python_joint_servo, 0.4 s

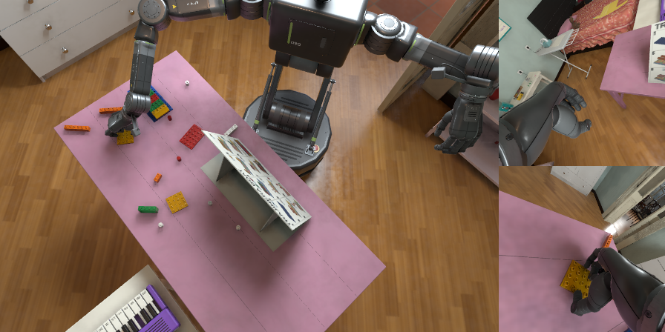R joints 91 67 -115 75 52 -55 95, 514 -587 8, 0 0 -100, 46 -89 0, 33, tips 16 14 109, 16 80 110, 6 44 74, -10 40 66, -22 39 59. L joints 94 80 -39 112 81 -108 39, 390 428 408, 0 0 -100, -97 -25 0, 26, tips 15 -26 124, 21 -67 126, 4 -67 125, -12 -68 122, -28 -70 109. Torso joints 219. Base. Camera 942 41 1223, -36 -9 -93, -31 95 3
right.servo_j([1.583, 1.163, -2.002, 1.317, 0.907, -0.967, 1.657])
right.gripper.move(0.033)
right.move_thumb(0.016, 0.014, 0.109)
right.move_index(0.016, 0.080, 0.110)
right.move_middle(0.006, 0.044, 0.074)
right.move_ring(-0.010, 0.040, 0.066)
right.move_little(-0.022, 0.039, 0.059)
left.servo_j([1.643, 1.390, -0.682, 1.954, 1.415, -1.892, 0.677])
left.gripper.move(0.026)
left.move_thumb(0.015, -0.026, 0.124)
left.move_index(0.021, -0.067, 0.126)
left.move_middle(0.004, -0.067, 0.125)
left.move_ring(-0.012, -0.068, 0.122)
left.move_little(-0.028, -0.070, 0.109)
torso.move(0.219)
base.move(0.000, 0.000, 0.000)

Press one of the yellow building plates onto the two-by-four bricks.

right.servo_j([1.568, 1.154, -2.002, 1.305, 0.905, -0.954, 1.665])
right.gripper.move(0.030)
right.move_thumb(0.017, 0.017, 0.107)
right.move_index(0.016, 0.077, 0.108)
right.move_ring(-0.010, 0.040, 0.065)
right.move_little(-0.021, 0.039, 0.058)
left.move_ring(-0.012, -0.069, 0.122)
